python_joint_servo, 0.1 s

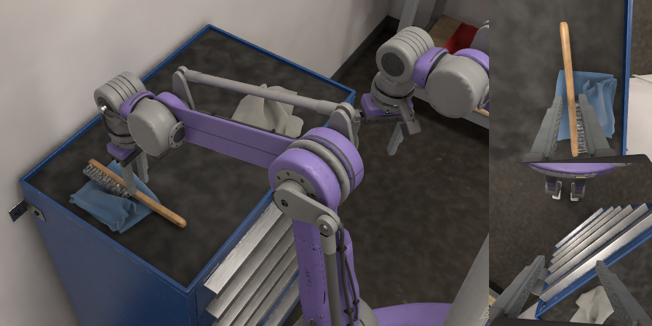R joints -36 -13 88 -2 84 36, 286 32 1138, 4 4 -100, 0 100 4, 80. L joints 39 13 107 2 87 6, 370 475 1025, 0 0 -100, -70 72 0, 25. Torso joints 332. Camera -391 416 1974, 63 -13 -77, -18 -98 2
right.servo_j([-0.628, -0.232, 1.530, -0.027, 1.462, 0.629])
right.gripper.move(0.080)
left.servo_j([0.674, 0.224, 1.872, 0.043, 1.523, 0.098])
left.gripper.move(0.025)
torso.move(0.332)

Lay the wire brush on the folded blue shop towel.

right.servo_j([-0.629, -0.234, 1.529, -0.027, 1.461, 0.629])
left.servo_j([0.695, 0.158, 1.759, 0.044, 1.524, 0.078])
left.gripper.move(0.044)
